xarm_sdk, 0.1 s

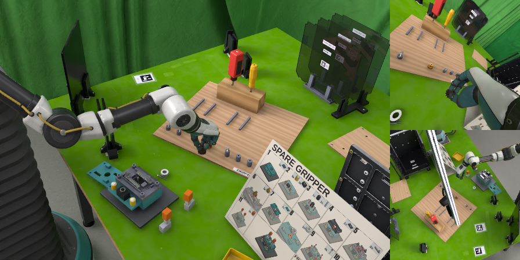R 565 -471 156, 0 0 -100, 100 -2 0, 3, tips 14 38 124, 24 56 125, 6 57 124, -10 43 56, -22 42 51. Base. Camera -92 -1220 1088, 48 58 -66, 78 -62 3
arm.set_servo_cartesian([565.0, -471.5, 156.4, 179.9, 0.1, 88.9])
arm.set_gripper_position(26)
arm.move_thumb(14.5, 38.5, 124.1)
arm.move_index(24.2, 55.7, 124.8)
arm.move_middle(6.0, 57.2, 124.4)
arm.move_ring(-10.5, 43.2, 55.6)
arm.move_little(-22.0, 41.9, 50.9)
base.move(0.0, 0.0, 0.0)

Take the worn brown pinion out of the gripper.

arm.set_servo_cartesian([565.0, -472.3, 136.4, 180.0, 0.1, 88.9])
arm.set_gripper_position(0)
arm.move_thumb(18.5, 54.5, 118.1)
arm.move_index(21.7, 45.6, 120.5)
arm.move_middle(5.7, 51.4, 121.6)
arm.move_ring(-10.2, 42.9, 55.6)
arm.move_little(-21.4, 41.2, 51.2)
base.move(0.1, -0.1, 0.0)
